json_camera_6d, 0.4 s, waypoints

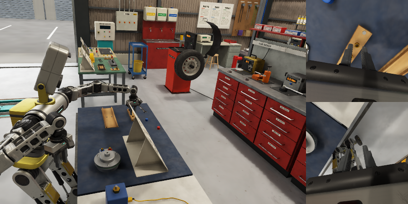R -399 264 950, -6 91 41, -39 35 -85, 29. L -167 93 1807, -6 91 41, -82 19 -54, 22. Base. Camera 886, 6 -91 -41
{"right": {"position": [-0.399, 0.264, 0.950], "rotation": [0.919, 0.213, -0.331, -0.389, 0.354, -0.850], "gripper": 0.029}, "left": {"position": [-0.167, 0.093, 1.807], "rotation": [0.567, 0.371, -0.736, -0.821, 0.186, -0.539], "gripper": 0.022}, "base": [0.000, 0.000, 0.000]}

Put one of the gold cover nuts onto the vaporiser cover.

{"right": {"position": [-0.399, 0.264, 0.950], "rotation": [0.919, 0.213, -0.331, -0.389, 0.354, -0.850], "gripper": 0.029}, "left": {"position": [-0.169, 0.107, 1.814], "rotation": [0.597, 0.364, -0.715, -0.800, 0.200, -0.566], "gripper": 0.022}, "base": [0.000, 0.000, 0.000]}
